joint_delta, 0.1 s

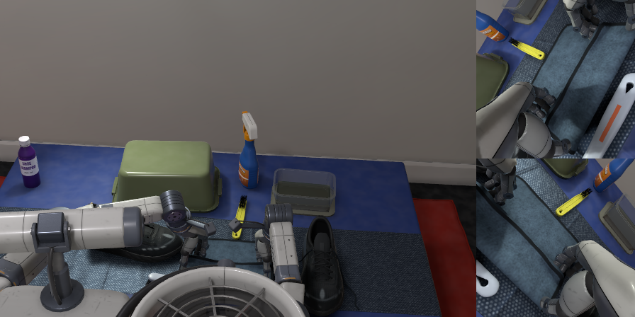R joints 39 63 -20 89 68 -88 -1, 452 -375 35, -24 -4 -97, 95 18 -25, 49, tips 15 15 124, 21 79 125, 4 79 126, -13 79 122, -28 82 109. L joints 89 -16 -89 55 73 -74 44, 456 -187 36, -22 12 -97, -85 47 25, 50, tips 14 -14 124, 21 -79 125, 4 -79 125, -12 -79 122, -28 -82 110. Torso joints 57. Camera -822 -350 1277, 82 3 -58, 6 -100 2

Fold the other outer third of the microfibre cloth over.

R488512524514509530500501t500500500i500500500m500500500r500500500l500500500 L512523503540477517525501t500500500i500500500m500500500r500500500l500500500
